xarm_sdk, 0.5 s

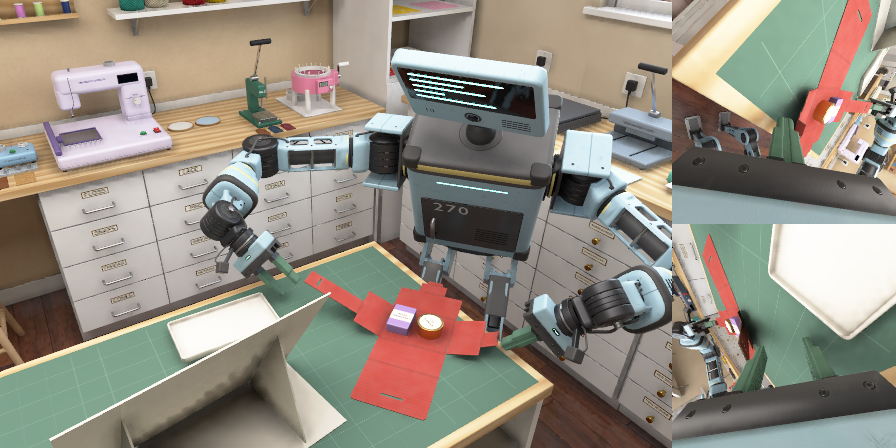R 516 -350 45, 0 75 -66, -2 -66 -75, 50. L 527 142 31, -1 -72 -70, -2 -70 72, 0. Base. Camera 1406 101 798, -80 -30 -51, -35 94 -1
right.set_servo_cartesian([516.4, -350.0, 44.9, -131.1, 0.7, -0.8])
right.set_gripper_position(384)
left.set_servo_cartesian([526.7, 142.2, 31.0, 134.1, -0.2, -1.0])
left.set_gripper_position(0)
base.move(0.0, 0.0, 0.0)

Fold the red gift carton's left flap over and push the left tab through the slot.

right.set_servo_cartesian([515.4, -308.9, 64.4, -131.1, 0.7, -1.5])
right.set_gripper_position(408)
left.set_servo_cartesian([525.4, 130.7, 29.4, 134.2, -0.2, -1.0])
base.move(0.0, 0.1, 0.0)
